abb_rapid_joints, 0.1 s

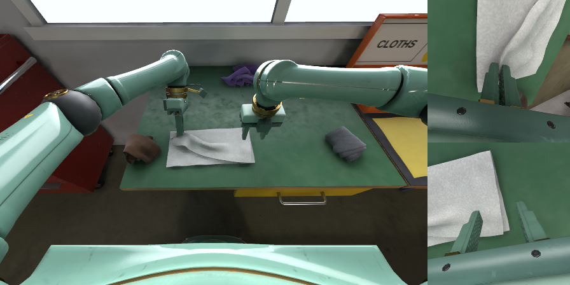R joints 95 36 -95 110 113 -100 104, 464 -131 863, 1 1 -100, 3 -100 -1, 50. L joints 84 13 -82 54 149 -139 6, 506 121 830, -55 1 -83, -83 1 55, 4. Torso joints 259. Base. Head 0 57. Camera 170 0 1279, 54 0 -84, 0 -100 0
T_ROB_R: MoveAbsJ [95.0,35.8,-94.6,109.7,112.9,-100.2,103.6], vmax, fine, tool0;
T_ROB_R: g_MoveTo 49.7;
T_ROB_L: MoveAbsJ [83.6,13.1,-82.1,54.1,149.3,-139.4,5.7], vmax, fine, tool0;
T_ROB_L: g_MoveTo 4.2;
Set_torso [258.8];
Set_base [0.0,0.0,0.0];
Set_head [0.0,57.2];

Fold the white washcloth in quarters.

T_ROB_L: MoveAbsJ [82.9,15.1,-82.5,57.9,149.7,-138.6,6.9], vmax, fine, tool0;
T_ROB_L: g_MoveTo 1.9;
Set_base [-0.1,0.0,0.0];
Set_head [0.2,57.1];
